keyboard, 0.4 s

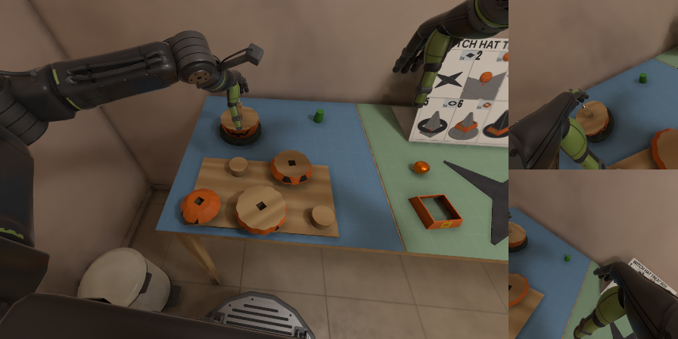R 288 215 375, 0 100 0, 15 0 99, 96, tips 15 -12 123, 21 106 124, 4 106 125, -13 107 122, -28 104 102. L -31 351 480, 27 96 2, -7 4 -100, 96, tips 15 29 113, 21 -123 113, 4 -123 114, -12 -123 111, -29 -120 90. Base. Camera 511, 0 79 62, 100 0 0

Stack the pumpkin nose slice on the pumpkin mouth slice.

L> d21 f23 s85 q4 j4 index 0 1 1 middle 0 1 1 little 0 1 1
